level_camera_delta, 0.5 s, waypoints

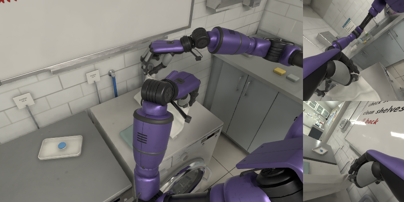R -8 685 1015, -46 89 -3, -89 -46 4, 0, tips 30 73 215, 42 99 219, 10 97 217, -17 75 98, -38 73 89. L 175 682 748, 14 93 35, -62 36 -70, 0, tips 25 -70 218, 43 -90 220, 11 -91 220, -18 -75 98, -39 -74 89. Camera 898, 1 67 74, 100 -1 0

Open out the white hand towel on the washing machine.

R534535525501500494500t500526489i497484494m500488494r500500499l501499501 L535533523495499502500t505462485i495517493m499519490r500499500l501500500
